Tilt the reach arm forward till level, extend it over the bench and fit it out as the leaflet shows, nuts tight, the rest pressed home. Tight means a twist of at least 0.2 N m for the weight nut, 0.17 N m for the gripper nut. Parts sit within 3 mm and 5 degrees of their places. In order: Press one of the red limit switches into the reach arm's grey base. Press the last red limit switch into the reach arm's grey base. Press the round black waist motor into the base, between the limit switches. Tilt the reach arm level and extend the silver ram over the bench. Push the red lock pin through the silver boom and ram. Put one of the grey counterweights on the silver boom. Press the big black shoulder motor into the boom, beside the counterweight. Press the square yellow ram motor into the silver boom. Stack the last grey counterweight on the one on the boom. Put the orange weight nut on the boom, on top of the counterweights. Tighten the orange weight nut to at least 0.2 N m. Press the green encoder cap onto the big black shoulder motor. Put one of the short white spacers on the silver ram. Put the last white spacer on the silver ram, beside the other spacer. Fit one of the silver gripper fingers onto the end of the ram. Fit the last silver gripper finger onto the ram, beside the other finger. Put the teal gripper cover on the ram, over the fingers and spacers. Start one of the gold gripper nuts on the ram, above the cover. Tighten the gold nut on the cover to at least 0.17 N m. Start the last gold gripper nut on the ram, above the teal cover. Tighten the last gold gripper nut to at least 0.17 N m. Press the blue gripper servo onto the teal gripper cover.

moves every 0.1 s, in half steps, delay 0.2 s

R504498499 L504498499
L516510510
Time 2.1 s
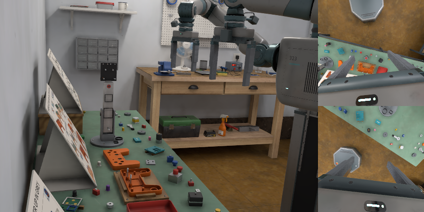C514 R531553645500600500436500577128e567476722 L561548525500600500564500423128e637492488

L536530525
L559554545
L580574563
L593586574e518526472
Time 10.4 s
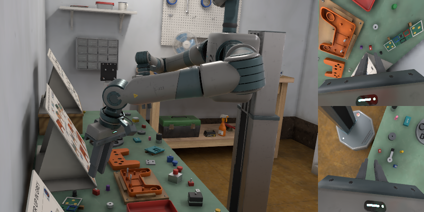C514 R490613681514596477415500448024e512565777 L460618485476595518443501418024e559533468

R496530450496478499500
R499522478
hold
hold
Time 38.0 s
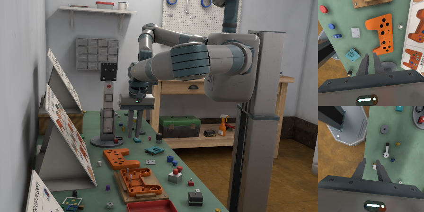C514 R488612675502600493404500471039e488515759 L483614565494598518404499472018e527528480

R552498340481500494500e429526366 L598496379487500495500
R550498340481500494500e438524360 L598496379486500493500
R550498340480500495500 L596498379486500493500
R549498343482500496500 L595500382487498494500
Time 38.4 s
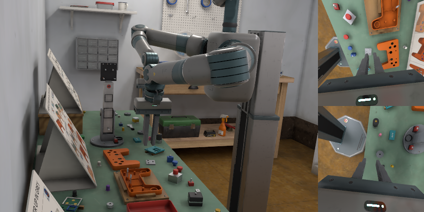C514 R496612648505598483404500471039e474518737 L500613544496599511404499472018e552530470

R544504359482500496500 L586504396487498495500
R539510380484500497500 L572510413489500496500
R526518416488500498500 L552518442491500497500
R515524450492500497500 L531524466
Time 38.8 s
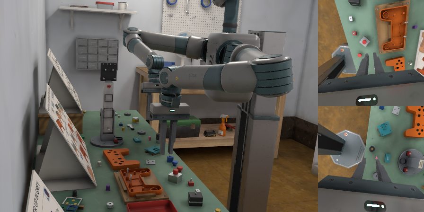C514 R504612622508596474404500471039e465523713 L515614524499600504404500471018e579533466

R506520477 L514518484
hold
R503502499497500501500
hold
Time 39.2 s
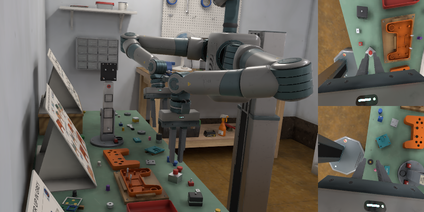C514 R508616611510595470404501471039e464529704 L522617516500600501404500471018e589535467

hold
hold
L501498503
R501500503
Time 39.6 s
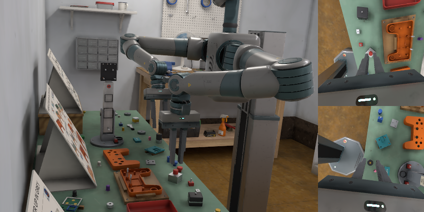C514 R508616610509595469404500471039e464530703 L522618516500600500404500471018e590535467

R501500504 L501498504
hold
hold
hold
L501498503
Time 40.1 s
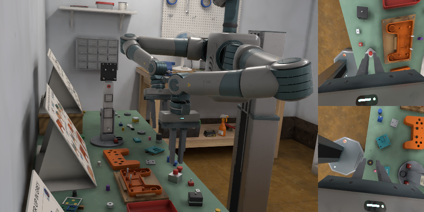C514 R508616610509595469404500471039e464530704 L522618516500600500404500471018e589535467

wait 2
R503514503
R503530503
R503548503
R503554503e501542496
R503550503e501536496 Le497504501
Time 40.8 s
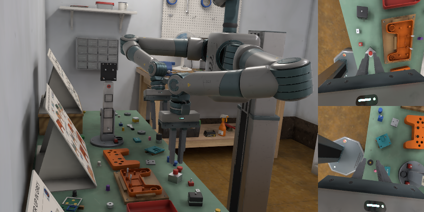C514 R508619611509595469404500471039e464532704 L522618516500600500404500471018e589535467

R503538503
R501522503
hold
hold
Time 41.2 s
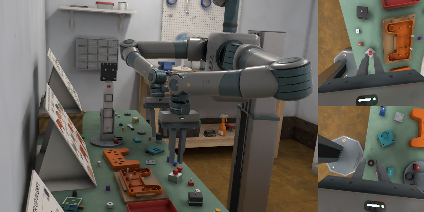C514 R508627611509595469404500471039e464539703 L522618516500600500404500471018e589535467

R501500503
hold
hold
R502498501500500500461
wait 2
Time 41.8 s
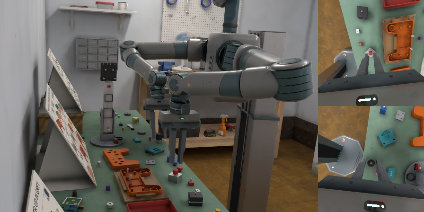C514 R508628611509595469404500471039e464540703 L522618516500600500404500471018e589535467

hold
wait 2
R499470502500512500500
R491440501500526500500
R466410499500548500500
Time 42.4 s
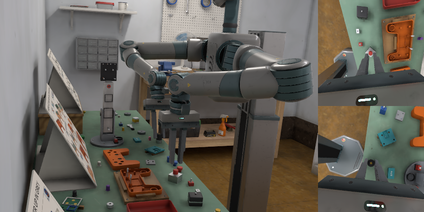C514 R508628611509595469404500471026e464540703 L522618516500600500404500471018e589535467

R440402496500568500500
R405420495500582500500
R379448495500588500500e502472520
R360476495500590500500e501488511 Le496498499
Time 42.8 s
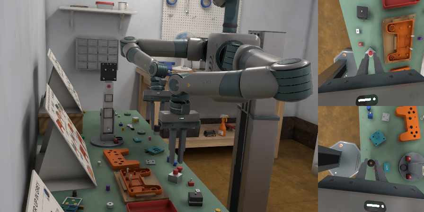C514 R503616610502595468400500494026e464533705 L522618516500600500404500471018e589535467

R356494493499590502500e499500497
R365512494499586502500 L501496503
R384532494499580502500
R411548495499568502500
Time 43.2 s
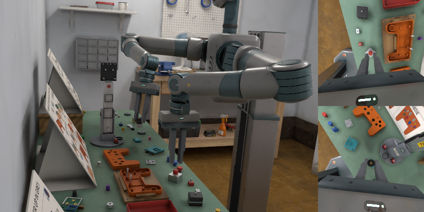C514 R478610609485595473414501550026e464530707 L521618516500600500404500471018e589535467

R439554494499556504500
R465550497499536502500
R482540496499520502500
R494524500
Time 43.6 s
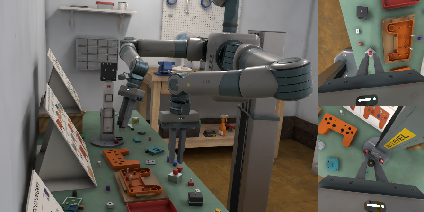C514 R464617608476595480437501577026e464536703 L521618516500600500404500471018e589535467

hold
R502502501
hold
hold
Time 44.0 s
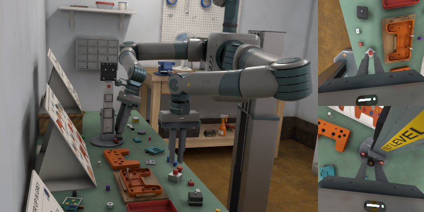C514 R462622607474595482444500583026e464540701 L522618516500600500404500471018e589535467

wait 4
R503500503
R505502504
R505504504
R503506503
R501506503
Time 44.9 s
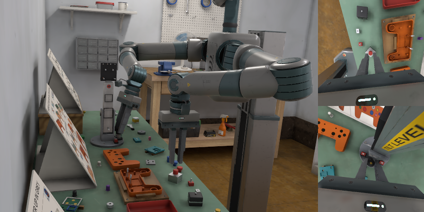C514 R462623607474595482444500583026e464541701 L522618516500600500404500471018e589535467

R502508501
R502506501
R502506501
R501504503
